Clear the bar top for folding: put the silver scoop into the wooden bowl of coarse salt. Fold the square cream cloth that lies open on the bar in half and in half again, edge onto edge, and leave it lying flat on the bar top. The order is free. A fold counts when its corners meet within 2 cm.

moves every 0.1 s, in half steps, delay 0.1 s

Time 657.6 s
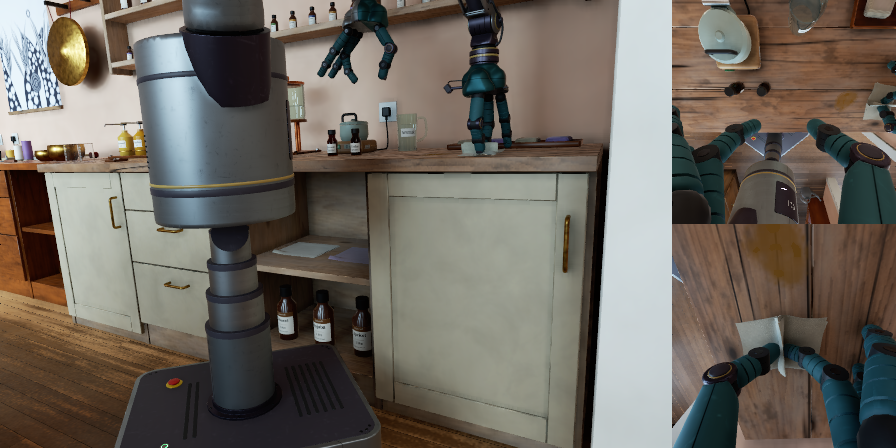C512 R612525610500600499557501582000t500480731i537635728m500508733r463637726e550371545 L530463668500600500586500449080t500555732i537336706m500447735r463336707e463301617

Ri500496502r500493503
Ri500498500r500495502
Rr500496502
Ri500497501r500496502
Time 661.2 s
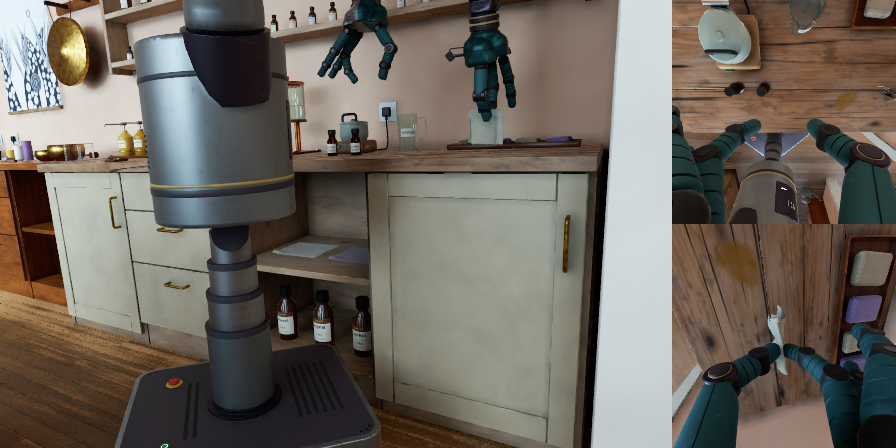C512 R620499620514597521556475579000t500480731i537624732m500508734r463625732e545352533 L530463668500600500586500449080t500555732i537336706m500447735r463336707e463301617

hold
hold
R494498493
R489500488502500498500
R485506479505500495500
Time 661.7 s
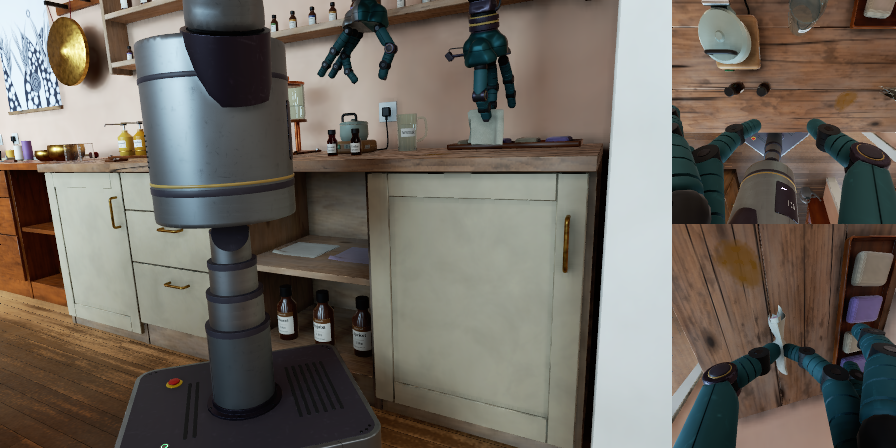C512 R619500620514597521556475579000t500480731i537624732m500508734r463625732e545351533 L530463668500600500586500449080t500555732i537336706m500447735r463336707e463301617

R479510470507500494500
R475516462509500494500
R472520459511500493500
R470526457513500493500
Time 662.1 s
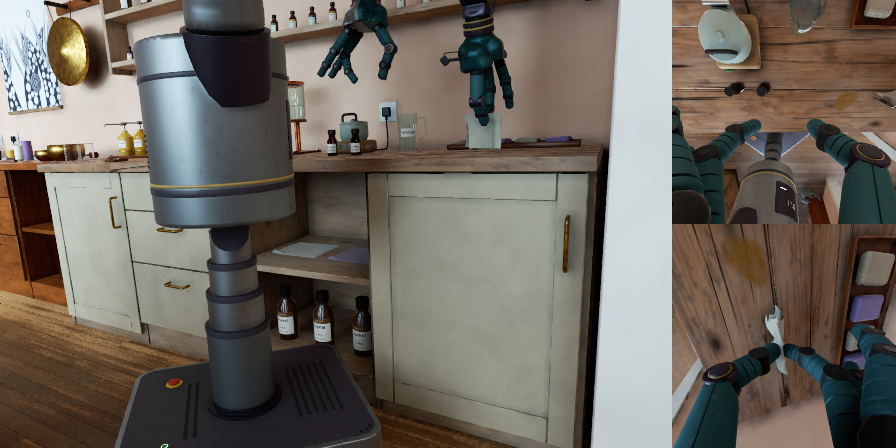C512 R615503614519595526554468578000t500480731i537624732m500508734r463625732e544347529 L530463668500600500586500449080t500555732i537336706m500447735r463336707e463301617

R470526457510500492500
R470526457511500493500
R471528459511500493500
R472532457509500494500
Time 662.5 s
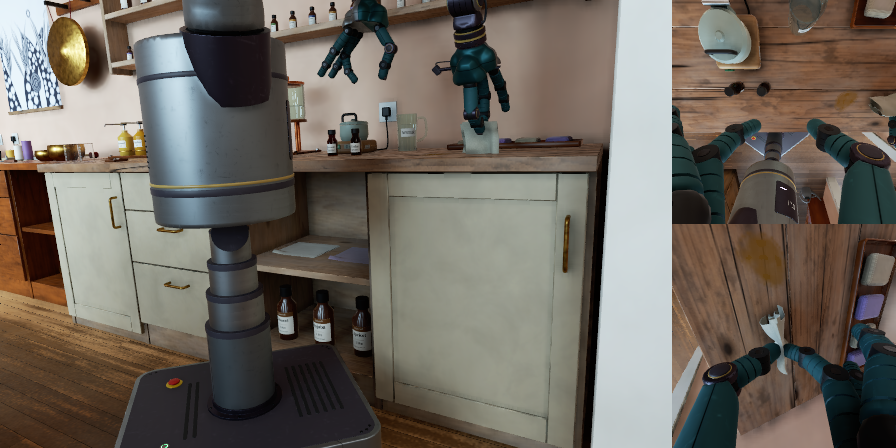C512 R609510605526590536551456574000t500480731i537624732m500508734r463625732e542342523 L530463668500600500586500449080t500555732i537336706m500447735r463336707e463301617

R473530461509500494500
R474526467507500496500
R475524469507500496500
R479522470505500497500
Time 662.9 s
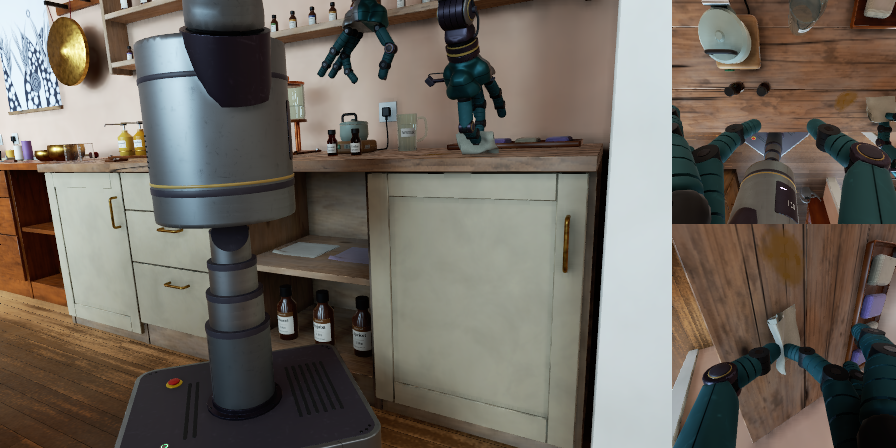C512 R604516599529586542549449571000t500480731i537624732m500508734r463625732e543343522 L530463668500600500586500449080t500555732i537336706m500447735r463336707e463301617

R482518473505500497500
R485514477
R485512481
R492504490
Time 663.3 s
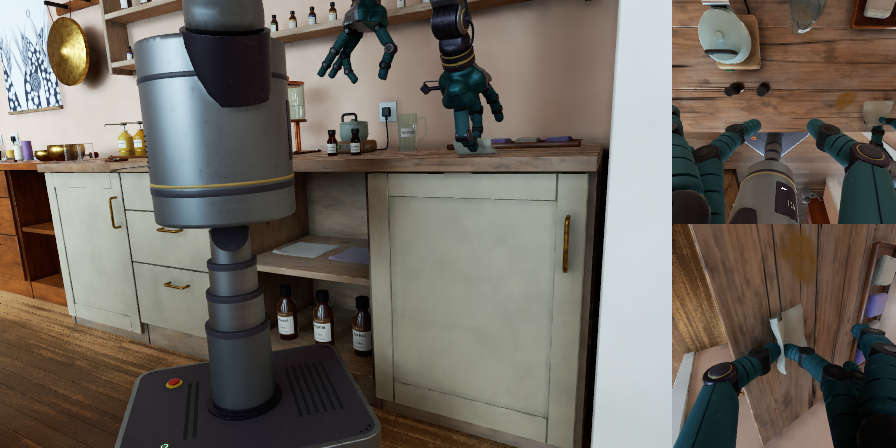C512 R601520593531584545548445569000t500480731i537624732m500508734r463625732e544344521 L530463668500600500586500449080t500555732i537336706m500447735r463336707e463301617

hold
hold
R498496498
R498496498502500500500
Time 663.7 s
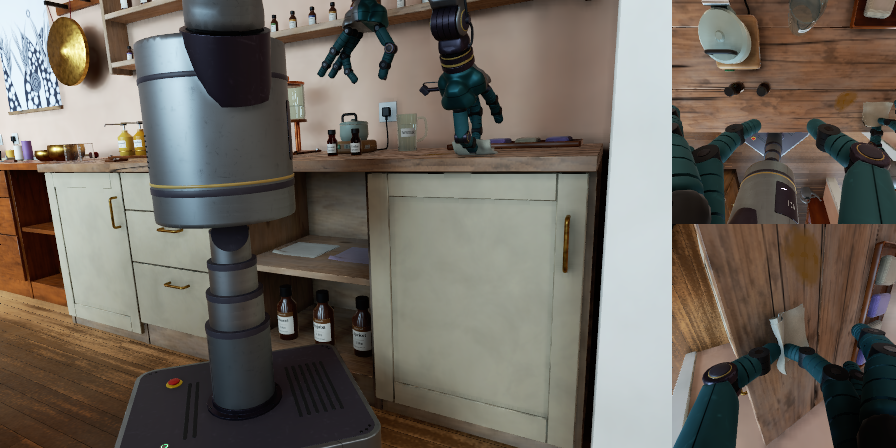C512 R600521593531584544548446569000t500480731i537624732m500508734r463625732e545345521 L530463668500600500586500449080t500555732i537336706m500447735r463336707e463301617

Rt500519491i500511495m500472484r500510495
R497498497t500505497i500522488m500496495r500522488
Rt500496500i500529483m500512500r500536476
Rt500493501i500525483m500515501r500528480
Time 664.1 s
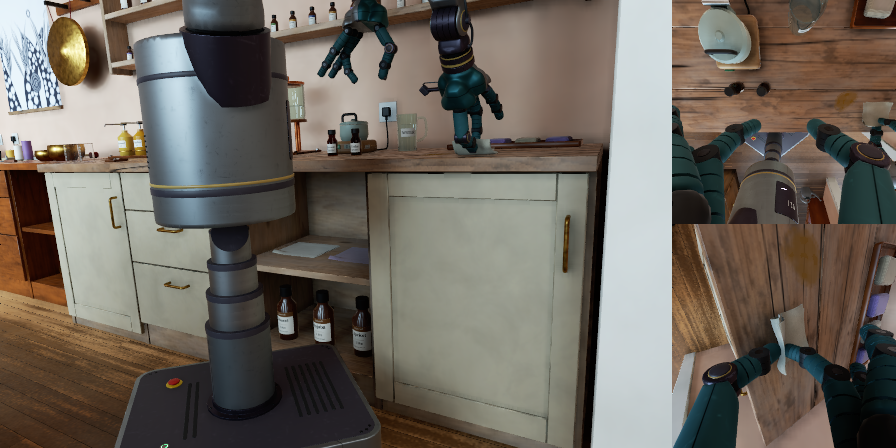C512 R600521593531584545548445568001t500481730i537640724m500510733r463641724e545345520 L530463668500600500586500449080t500555732i537336706m500447735r463336707e463301617

Rt500492502i500518486m500515502r500517486
Rt500496502i500510491m500506502
Rt500499501m500501501
hold
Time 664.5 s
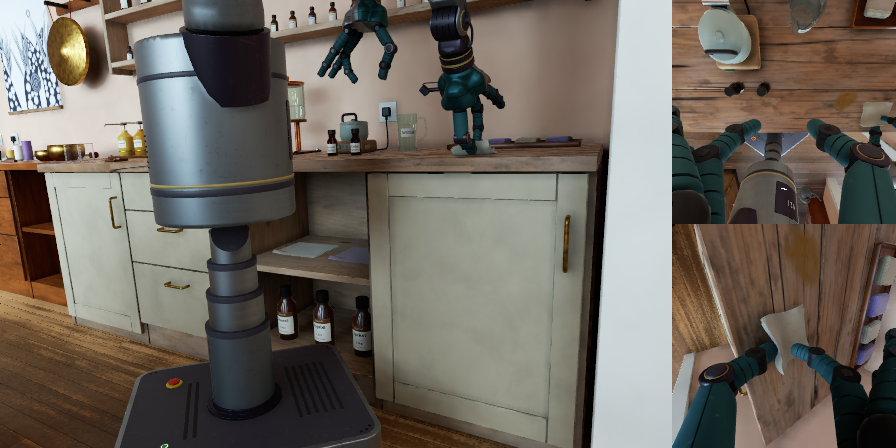C512 R600521593531584545548445568022t500474732i537663708m500524735r463663707e545345520 L530463668500600500586500449080t500555732i537336706m500447735r463336707e463301617

hold
hold
R499498494491500504500
R500498490482500510500
R503498487479500515500
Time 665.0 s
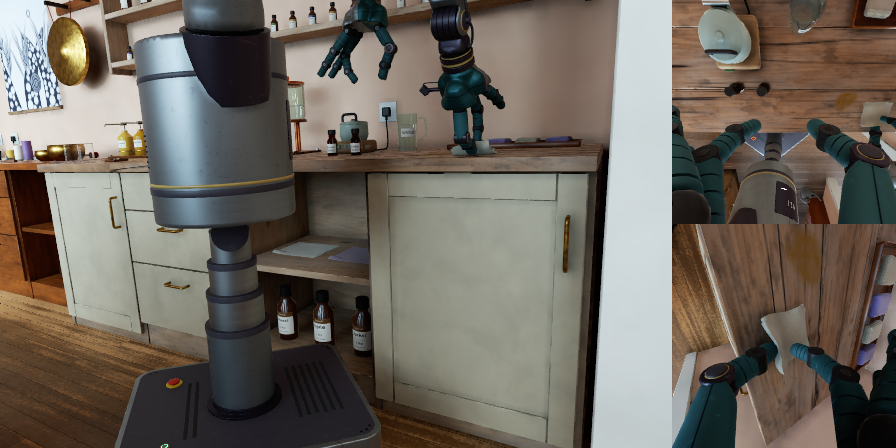C512 R600521592529586541549449571021t500474732i537664707m500523735r463664706e544344522 L530463668500600500586500449080t500555732i537336706m500447735r463336707e463301617

R506498482477500515500
R510500479475500518500
R508498480475500518500
R507498478477500515500
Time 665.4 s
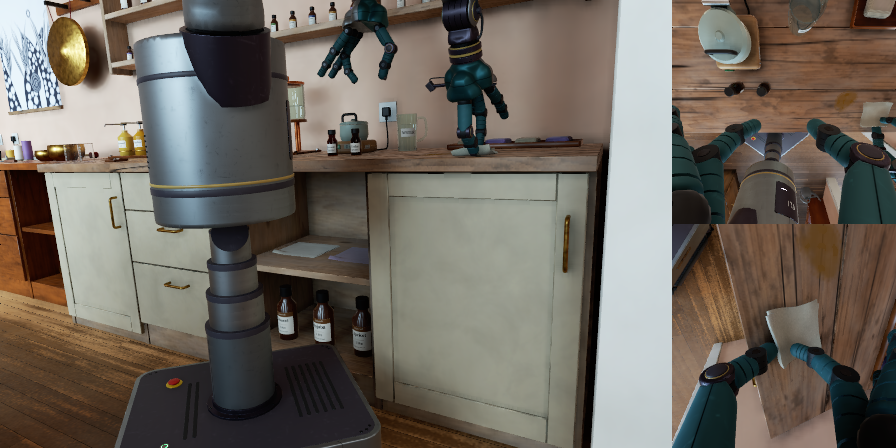C512 R601522589519594527554467577021t500474732i537664707m500523735r463664706e544345521 L530463668500600500586500449080t500555732i537336706m500447735r463336707e463301617

R503496479482500512500
R497496478488500509500
R494496481491500506500
R495496487
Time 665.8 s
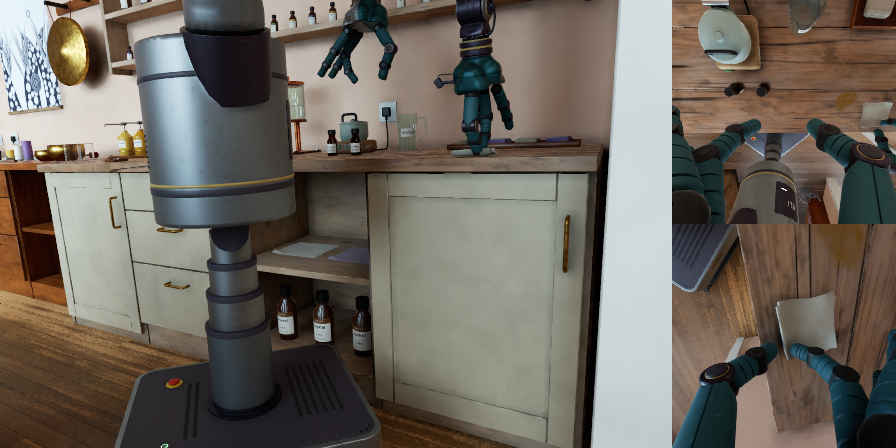C512 R602522583509599512556485581021t500474732i537664707m500523735r463664706e546348523 L530463668500600500586500449080t500555732i537336706m500447735r463336707e463301617

hold
hold
hold
R497478497
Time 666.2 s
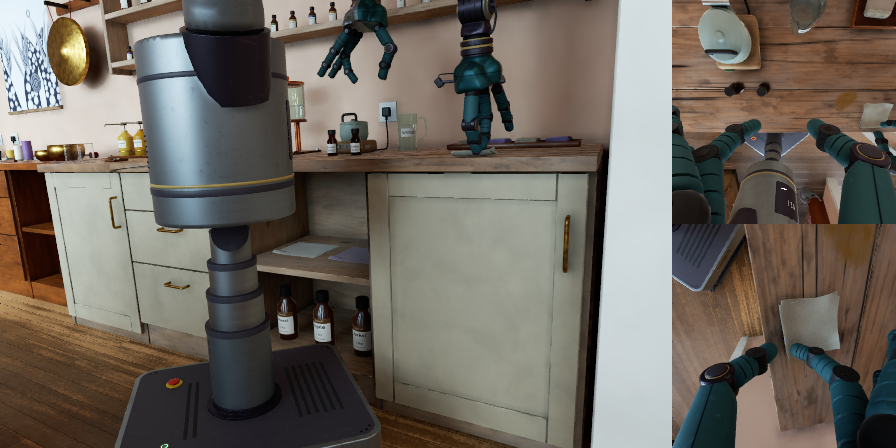C512 R601522582508599511557486581021t500474732i537664707m500523735r463664706e546348523 L530463668500600500586500449080t500555732i537336706m500447735r463336707e463301617

R497456497t500498500m500502500
R506442501498500500500t500492500m500508500
R520442506497500503500t500487500m500513500
R543448519492500508500t500483500m500516500
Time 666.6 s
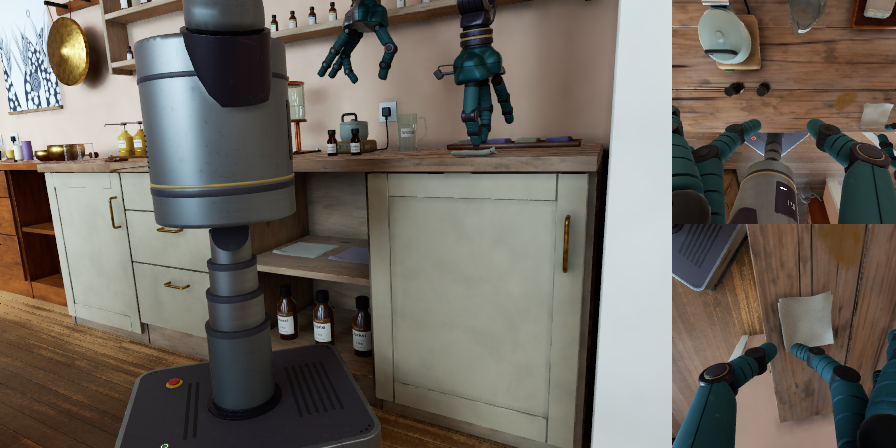C512 R602515582509599511557486581025t500472732i537664707m500526735r463664706e543343521 L530463668500600500586500449080t500555732i537336706m500447735r463336707e463301617

R562454529490500508500t500482500m500517500
R565458535490500508500t500481500m500518500
R558464530490500508500t500481500m500518500
R544472523493500504500t500483500m500516500
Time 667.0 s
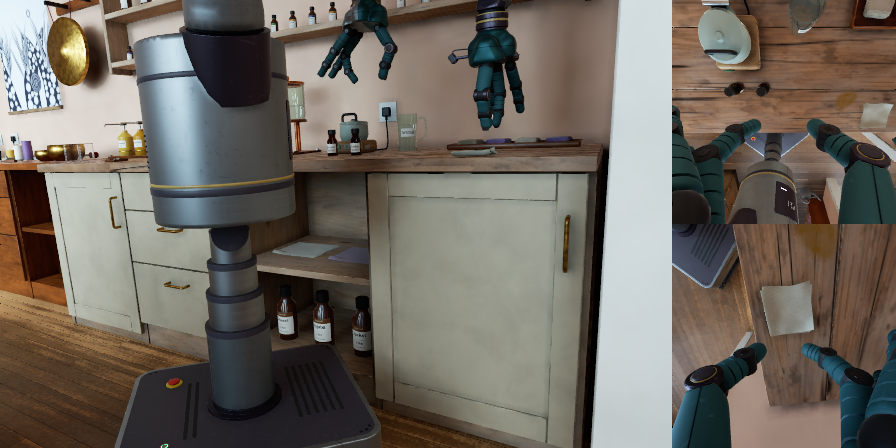C512 R613505588503600504557495582066t500452732i537664707m500547735r463664706e546348524 L530463668500600500586500449080t500555732i537336706m500447735r463336707e463301617

R530480514496500501500
R515488505
hold
hold
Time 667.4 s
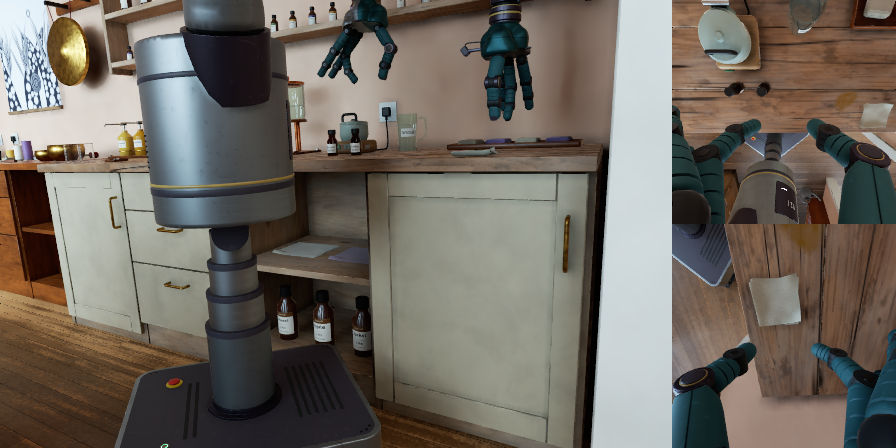C512 R620501591499600500557501582097t500436732i537664707m500562735r463664706e548354529 L530463668500600500586500449080t500555732i537336706m500447735r463336707e463301617

hold
hold
hold
Re511514493
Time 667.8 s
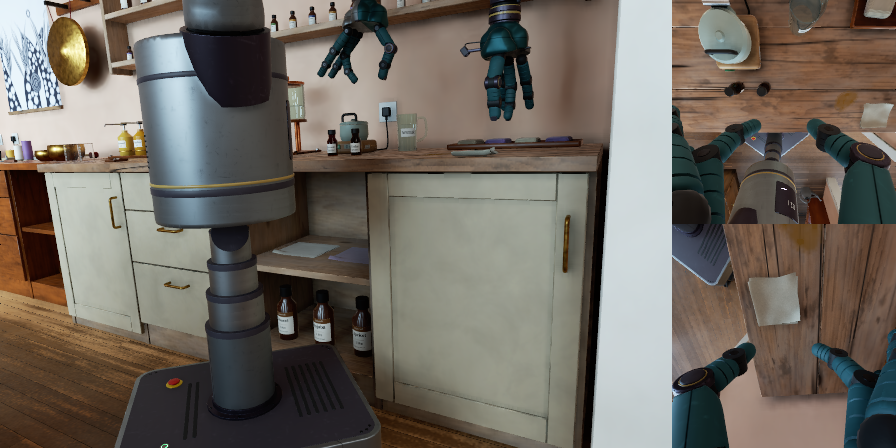C512 R620501591500600500557500582098t500435732i537664707m500562735r463664706e548354529 L530463668500600500586500449080t500555732i537336706m500447735r463336707e463301617

Re515518486
R498498498e518522482
Re518522478
R496498501499498494500
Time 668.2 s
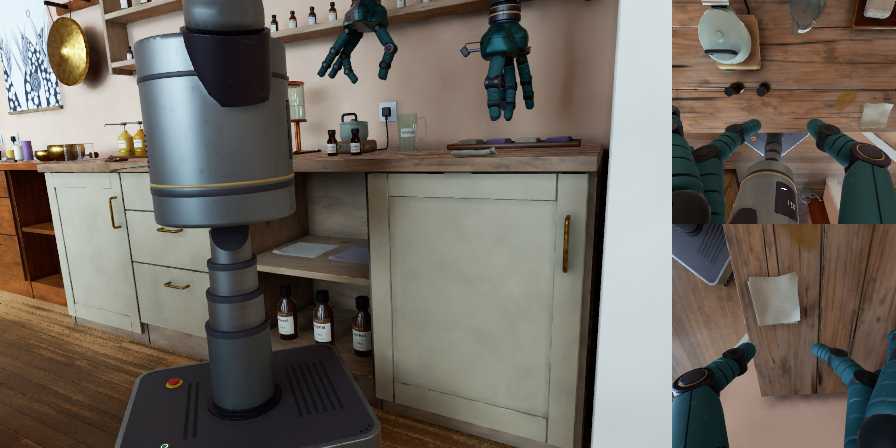C512 R620501592500600500557500582098t500435732i537664707m500562735r463664706e550356524 L530463668500600500586500449080t500555732i537336706m500447735r463336707e463301617

R493496506499494486500
R488496513497490478500
R487498513496488472500
R485498516493488469500
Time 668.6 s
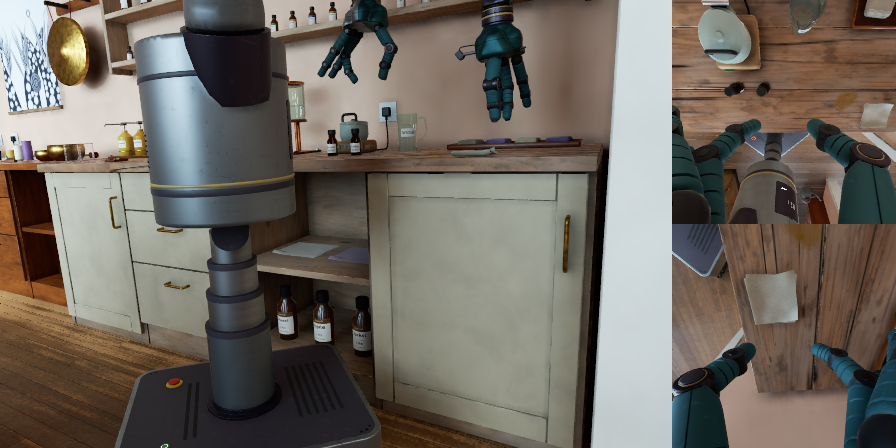C512 R619501594512599499553495585099t500435732i537664707m500562735r463664706e545348529 L530463668500600500586500449080t500555732i537336706m500447735r463336707e463301617

R485498516493488469500
R485498518491486467500
R487500517489486468500e435476596
R485500518489488468500e432488601
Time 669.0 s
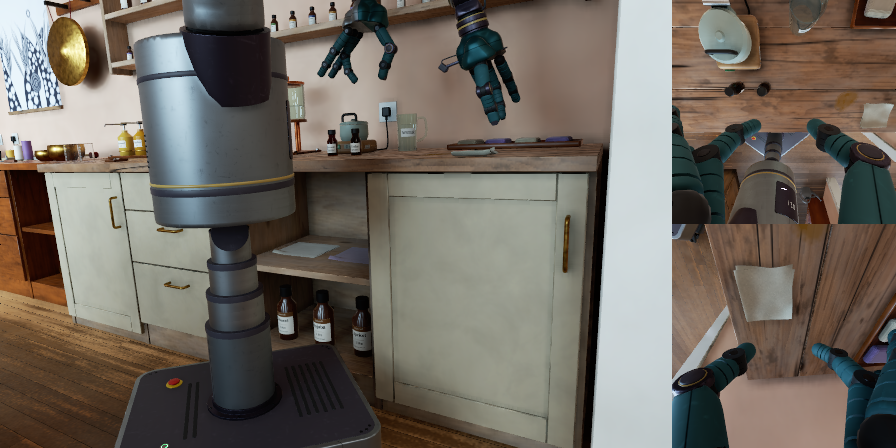C512 R617502598534594497542487590099t500435732i537664707m500562735r463664706e532340544 L530463668500600500586500449080t500555732i537336706m500447735r463336707e464301617

R487500515489488468500e427498606
R487500515487488468500e423508613
R487498517486488466500e421520616
R487500517484488467500
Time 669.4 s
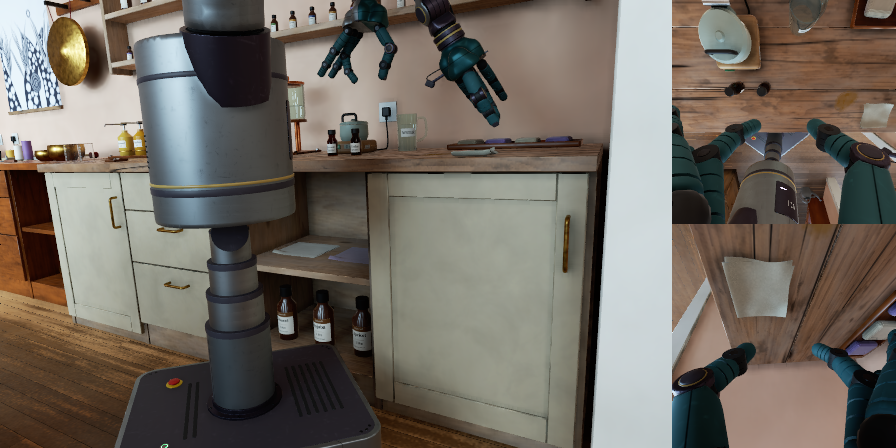C512 R616502602555584495531485594099t500435732i537664707m500562735r463664706e516339565 L530463668500600500586500449080t500555732i537336706m500447735r463336707e463301617

R487502517484490467500
R489500517484490467500
R489500517484490467500
R491502516484492465500
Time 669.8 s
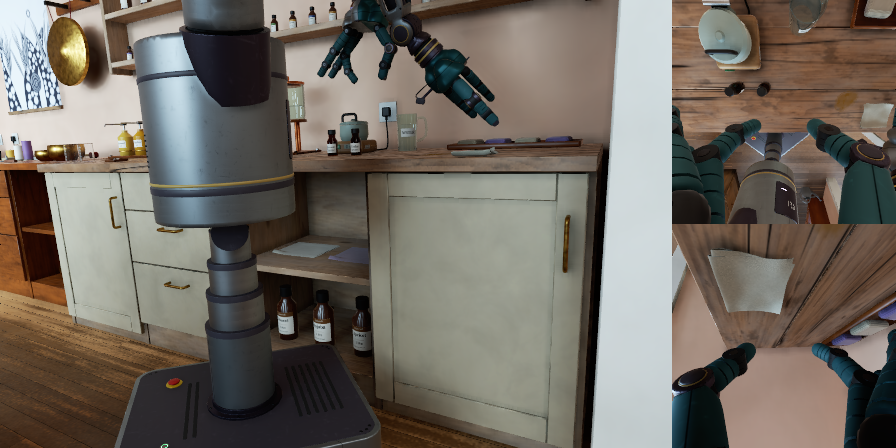C512 R614503606572569493520489597099t500435732i537664707m500562735r463664706e500348585 L530463668500600500586500449080t500555732i537336706m500447735r463336707e464301617

R489506517484492467500
R489508517484492467500
R489510517483492469500
R491514514486494472500
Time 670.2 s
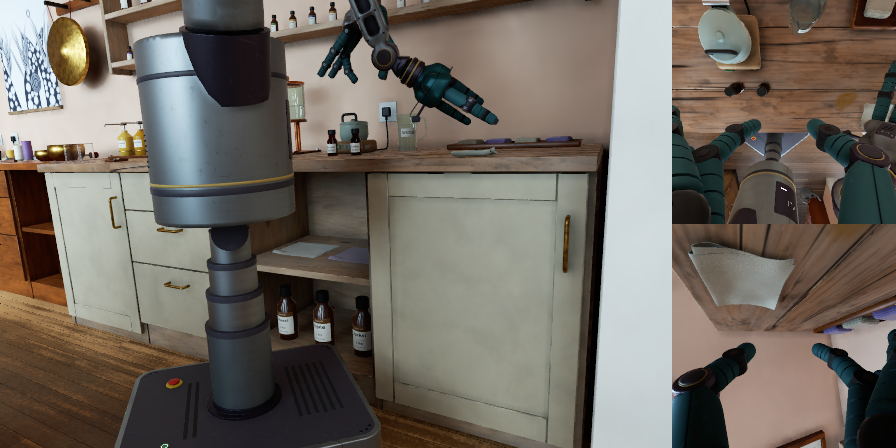C512 R612504610586550491513495599099t500435732i537664707m500562735r463664706e490363599 L530463668500600500586500449080t500555732i537336706m500447735r463336707e463301617

R494518510489496478500
R497524503493498487500
R498528498
R499518496
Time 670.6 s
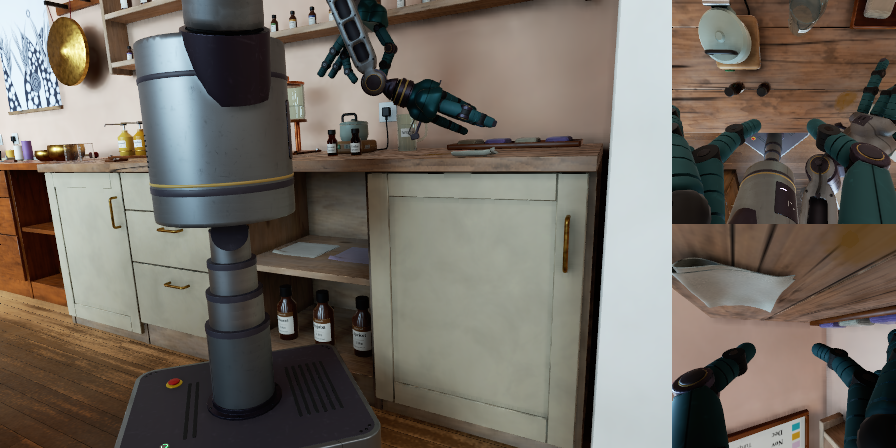C512 R611509612592538490511500599099t500435732i537664707m500562735r463664706e486376606 L530463668500600500586500449080t500555732i537336706m500447735r463336707e463301617

R498506498
hold
hold
R513494493502500498500e503516503
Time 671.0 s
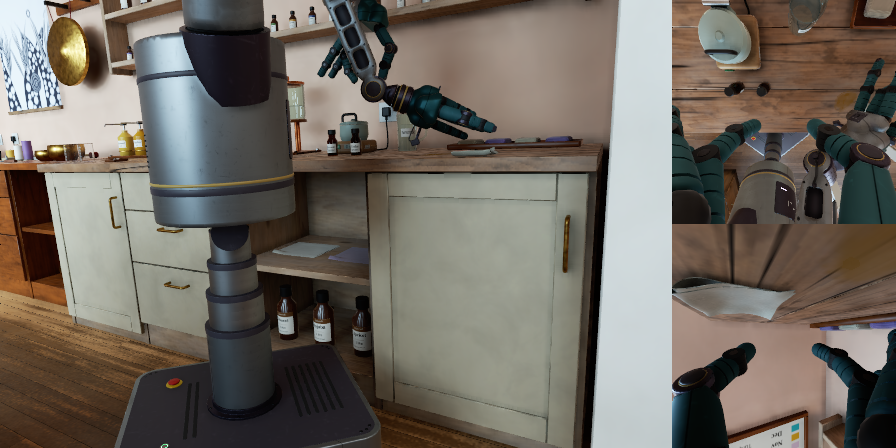C512 R611511612592537490510500599099t500435732i537664707m500562735r463664706e486377606 L530463668500600500586500449080t500555732i537336706m500447735r463336707e464301617

R528494488501500494500
R532494487499498494500
R530494487501498494500
R526494490501498494500
